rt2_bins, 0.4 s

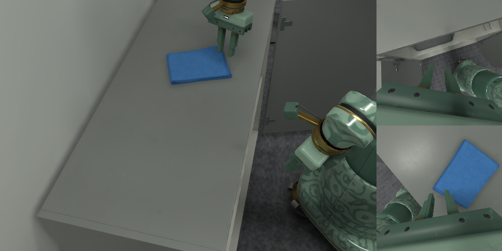R 425 -363 938, 17 6 -98, 38 -92 1, 26. L 522 40 952, 10 -37 -92, -97 -25 0, 28. Camera 914 337 1613, -29 -58 -76, -86 50 -6

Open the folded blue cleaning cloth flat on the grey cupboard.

0 128 128 128 128 128 128 195 128 128 128 128 128 128 189
